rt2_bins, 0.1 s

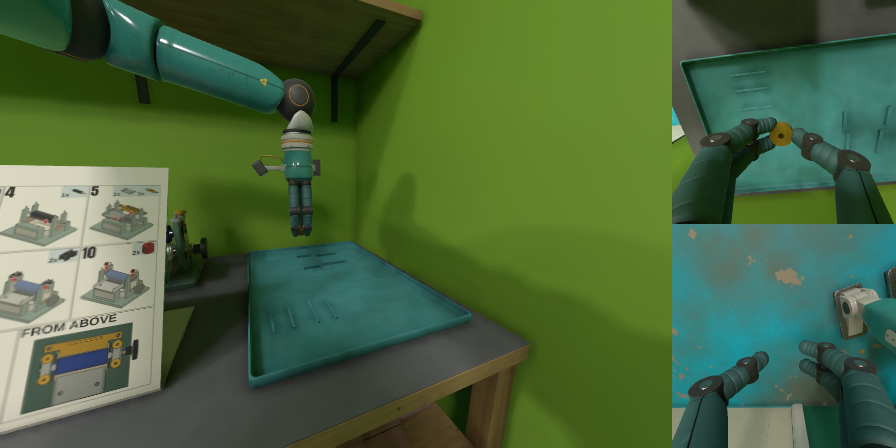R -83 -337 347, 0 0 -100, 34 94 0, 33, tips 0 -26 146, 12 24 147, -12 24 147. L 428 436 953, 0 -1 -100, 53 85 0, 14, tips 0 15 144, 12 -15 145, -12 -16 145. Base. Head 46 11. Camera 170 67 1046, 68 70 -19, 72 -70 0

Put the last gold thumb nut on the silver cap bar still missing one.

0 128 128 128 128 128 128 188 128 128 128 128 128 128 128 128 128 118 147 133 128 127 162 255 128 128 128 128 128 128 128 128 128 128 128 128 128 128
